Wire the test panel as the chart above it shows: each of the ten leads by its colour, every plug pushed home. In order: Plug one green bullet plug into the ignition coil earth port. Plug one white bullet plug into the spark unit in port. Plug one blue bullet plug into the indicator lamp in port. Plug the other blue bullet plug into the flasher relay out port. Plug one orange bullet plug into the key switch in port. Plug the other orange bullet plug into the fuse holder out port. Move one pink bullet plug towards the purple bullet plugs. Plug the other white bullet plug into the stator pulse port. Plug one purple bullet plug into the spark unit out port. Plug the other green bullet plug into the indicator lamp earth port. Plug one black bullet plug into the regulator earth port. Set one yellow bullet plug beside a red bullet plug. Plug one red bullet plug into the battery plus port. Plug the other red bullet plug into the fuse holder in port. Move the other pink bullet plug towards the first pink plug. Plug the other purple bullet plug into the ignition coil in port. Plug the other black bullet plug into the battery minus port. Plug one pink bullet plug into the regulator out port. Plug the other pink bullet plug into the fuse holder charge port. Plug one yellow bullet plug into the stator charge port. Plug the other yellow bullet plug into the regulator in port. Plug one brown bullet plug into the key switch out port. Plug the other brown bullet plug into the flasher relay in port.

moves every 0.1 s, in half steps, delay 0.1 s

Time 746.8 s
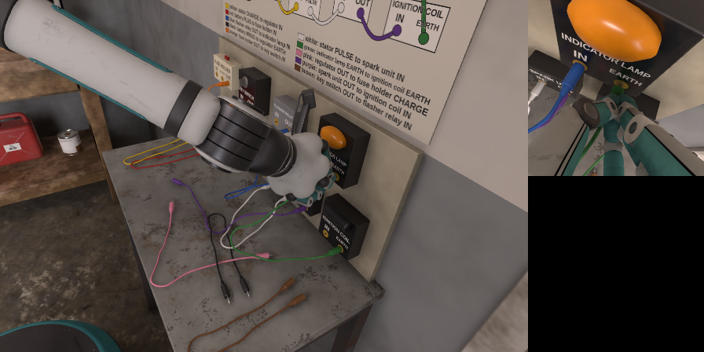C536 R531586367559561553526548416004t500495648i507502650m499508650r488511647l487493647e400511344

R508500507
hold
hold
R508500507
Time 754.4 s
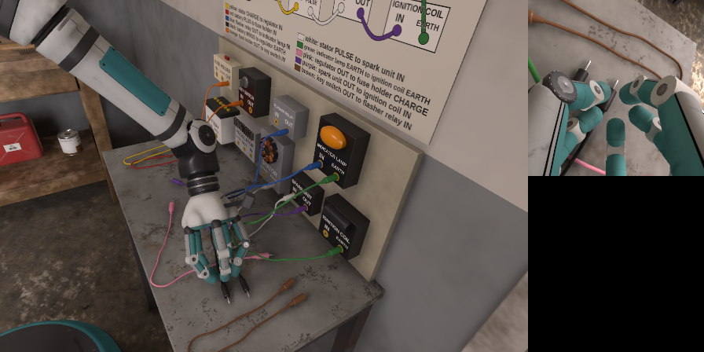C536 R487628348526573437404521484025t500479646i518494646m512516646r488516646l480494646e400512365

R499508497t500501500i500500501m500500501r500499500l500500501
R501510498t500499501i504499502m502503502r498503502l498499502
R501510498
R498508499
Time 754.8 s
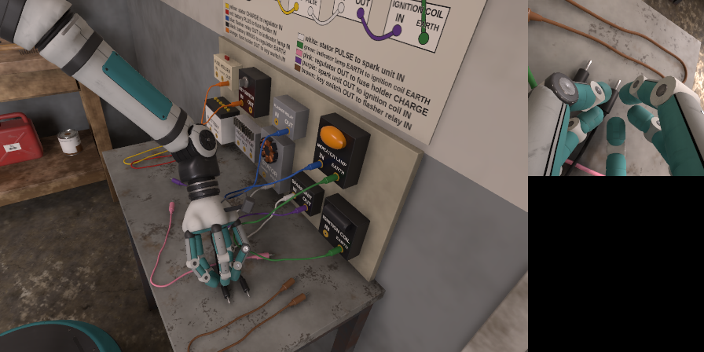C536 R488631347527573437404522484023t500479646i518494646m511516646r489515646l480494646e401513366

R498506499r499501500
R498506499
R498506499
R500506500
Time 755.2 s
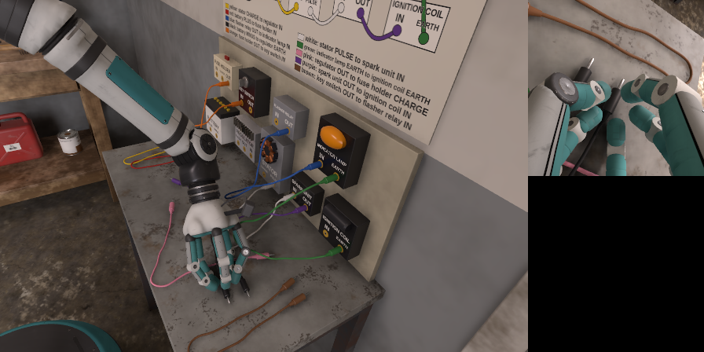C536 R488633347527573437404522484026t500479647i520494647m512517647r488517647l480493647e402514366

R500506500
R498506499
R499506497
R499508497r497501501l497500501
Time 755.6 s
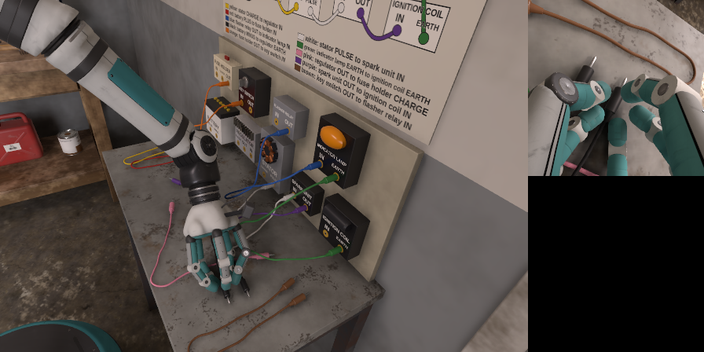C536 R488634348527573437404522484025t500479647i520494647m512517647r490516646l482493646e403515366

Rr496501502l496500502
Rr495501502l495500502
R499506496r493502503l494501503
Rl493501503
Rr492502503l492501503
Rt500502500i498500500m499498500r495500502l496501502
R499510496t500506500i495501500m497495500r499497502l501502502
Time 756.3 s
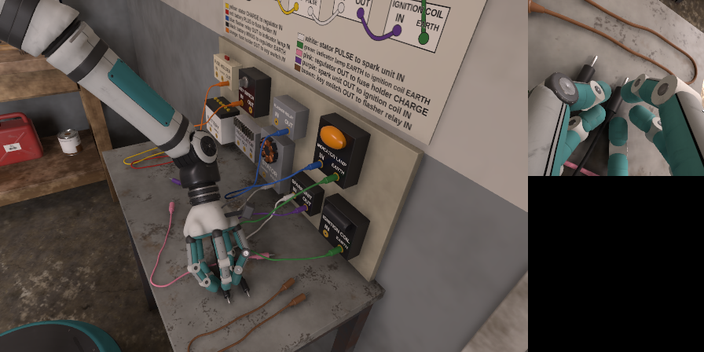C536 R488634348527573437404522484024t500479647i520494647m512517647r491516645l483493645e403515366

hold
Rt500506500i495502500m496495500r499497502l501502502
R498506495t500505499i495502499m497496499r500497501l502502501
Rt500503498i496501498m497496497r499497499l501502499
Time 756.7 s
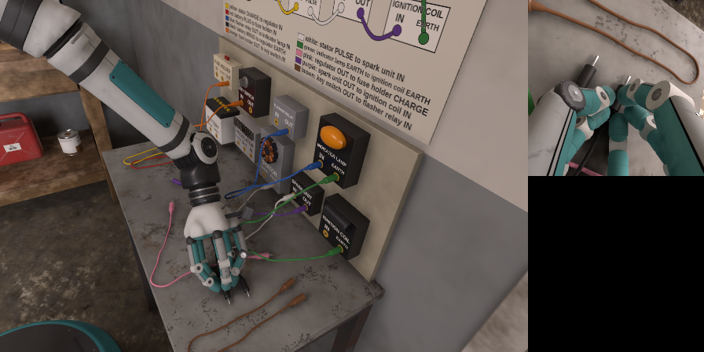C536 R488635348527573437404522484012t500486647i514495647m509512647r494512646l488494646e403515366

Rt500506497i492503496m494492495r502493497l506504497
Rt500509495i489504493m492489492r504490494l509506494
Rm492490493l509506494
Rt500508496i491503495l509505495
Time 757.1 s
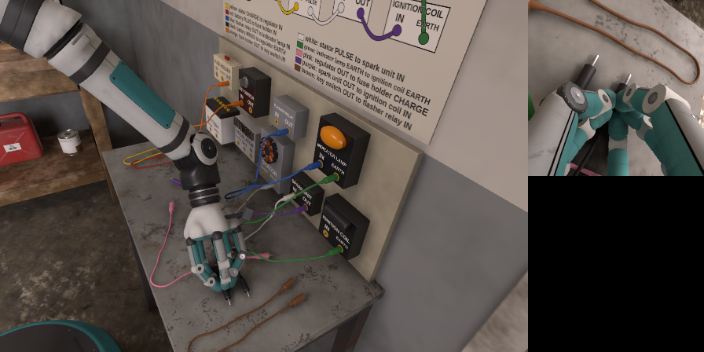C536 R488635348527573437404522484007t500488646i509497645m507509645r496510645l490495645e404516366

Rr504491495
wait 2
R499498497
hold
R499496497
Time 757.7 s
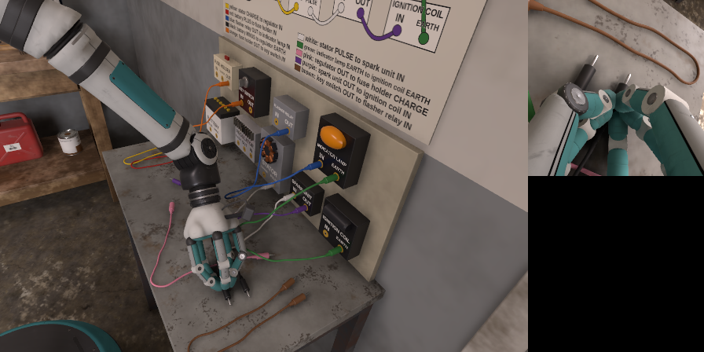C536 R488635348527573437404522484006t500489646i509497645m507508645r495510645l490495645e404515366

R499494497
R499492497t500506496i493503496m494493495r503492495l507504495
R496490499m494492495r504491495l508505495
R494490498t500507496i492503495m493492494l509505494
